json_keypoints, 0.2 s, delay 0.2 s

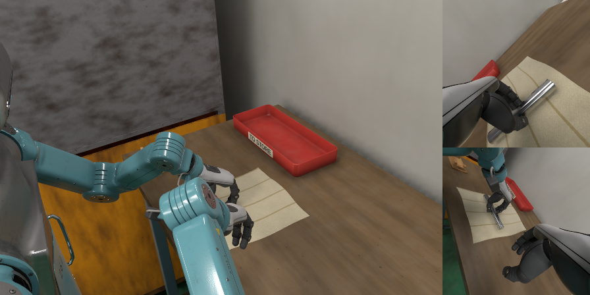R 440 -98 972, 0 0 -100, 87 49 0, 39, tips 15 20 124, 21 73 125, 4 74 125. L 514 102 899, 0 0 -100, -100 0 0, 24, tips 15 -26 124, 21 -65 126, 4 -65 125. Base. Camera 224 -611 1547, 33 78 -52, 89 -44 -9
{"right": {"points": [439.0, -97.5, 1092.1, 414.0, -111.8, 972.0, 465.1, -83.3, 972.2], "thumb": [15.3, 20.3, 124.1], "index": [21.1, 73.5, 125.5], "middle": [4.2, 74.1, 125.2]}, "left": {"points": [513.7, 102.9, 1018.8, 491.7, 102.3, 898.8, 536.0, 102.5, 898.8], "thumb": [14.6, -25.7, 124.4], "index": [21.0, -65.0, 125.7], "middle": [3.6, -65.2, 125.2]}, "base": [0.0, 0.0, 0.000]}

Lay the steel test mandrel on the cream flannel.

{"right": {"points": [438.9, -97.3, 1092.1, 413.5, -111.7, 972.0, 465.2, -83.0, 972.2], "thumb": [15.5, 19.6, 124.2], "index": [21.1, 74.0, 125.5], "middle": [4.1, 74.9, 124.9]}, "left": {"points": [513.9, 102.8, 1018.5, 484.2, 102.3, 898.5, 543.7, 102.6, 898.5], "thumb": [14.6, -19.4, 124.4], "index": [21.0, -73.5, 125.7], "middle": [3.7, -74.0, 125.2]}, "base": [-0.1, 0.2, 0.000]}
